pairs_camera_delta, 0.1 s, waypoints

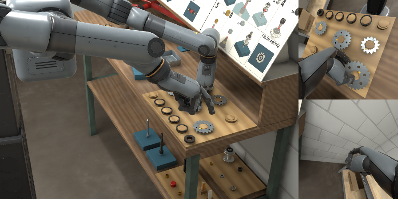R 95 36 1259, 9 83 55, 99 -1 -15, 0, tips 35 77 95, 30 110 121, 6 40 65, -13 38 60. L 209 -54 1978, 7 37 92, 10 -93 36, 38, tips 17 -20 123, 26 -74 125, 6 -75 125, -13 -40 67. Base. Camera 1094, 0 -83 -56

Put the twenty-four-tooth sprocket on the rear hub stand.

R: position x=+1 y=-1 z=+1 rotation rx=-0.1 ry=+0.0 rz=+0.0 thumb thumb_x=+0 thumb_y=+0 thumb_z=+0 index index_x=+0 index_y=-1 index_z=+0 middle middle_x=+0 middle_y=+0 middle_z=+0 ring ring_x=+0 ring_y=+0 ring_z=+0 | L: position x=+0 y=-1 z=+6 rotation rx=+0.3 ry=-0.6 rz=+0.1 grip=+1 thumb thumb_x=+0 thumb_y=+0 thumb_z=+0 index index_x=+0 index_y=-2 index_z=+0 middle middle_x=+0 middle_y=+0 middle_z=+0 ring ring_x=+0 ring_y=+0 ring_z=+0 | base forward=+0 left=+0 turn_left=+0.0
